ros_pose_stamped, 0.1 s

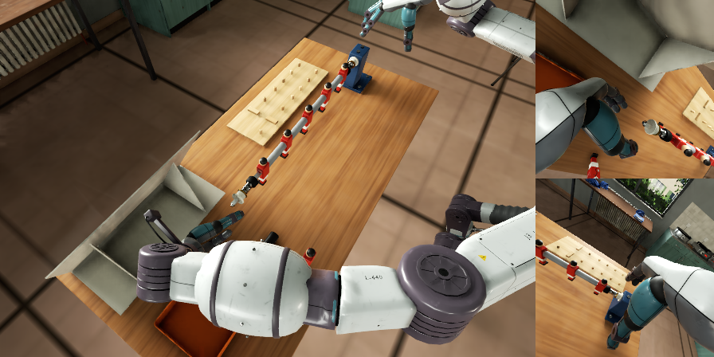R 689 -75 1064, 0 0 -100, 100 0 0, 119, tips 21 -14 152, 30 130 154, 6 130 155. L 753 646 916, -19 -93 -31, -36 -23 90, 78, tips 22 -10 153, 33 -107 155, 9 -108 154. Camera 502 851 1619, 30 -45 -84, -82 -57 1
right_pose: {position: {x: 0.6895, y: -0.0754, z: 1.0636}, orientation: {x: -0.707, y: -0.707, z: 0.000, w: 0.001}}
right_gripper: {position: 0.1190}
right_thumb: {thumb_x: 0.0213, thumb_y: -0.0136, thumb_z: 0.1519}
right_index: {index_x: 0.0300, index_y: 0.1296, index_z: 0.1536}
right_middle: {middle_x: 0.0057, middle_y: 0.1303, middle_z: 0.1545}
left_pose: {position: {x: 0.7527, y: 0.6456, z: 0.9163}, orientation: {x: 0.783, y: -0.208, z: 0.032, w: 0.585}}
left_gripper: {position: 0.0777}
left_thumb: {thumb_x: 0.0217, thumb_y: -0.0096, thumb_z: 0.1530}
left_index: {index_x: 0.0334, index_y: -0.1071, index_z: 0.1545}
left_middle: {middle_x: 0.0090, middle_y: -0.1082, middle_z: 0.1543}

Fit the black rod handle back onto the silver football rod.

right_pose: {position: {x: 0.6895, y: -0.0754, z: 1.0637}, orientation: {x: -0.707, y: -0.707, z: 0.000, w: 0.000}}
left_pose: {position: {x: 0.7431, y: 0.6473, z: 0.9118}, orientation: {x: 0.802, y: -0.285, z: 0.029, w: 0.523}}
left_gripper: {position: 0.0726}
left_thumb: {thumb_x: 0.0217, thumb_y: -0.0116, thumb_z: 0.1530}
left_index: {index_x: 0.0334, index_y: -0.1045, index_z: 0.1545}
left_middle: {middle_x: 0.0090, middle_y: -0.1064, middle_z: 0.1542}
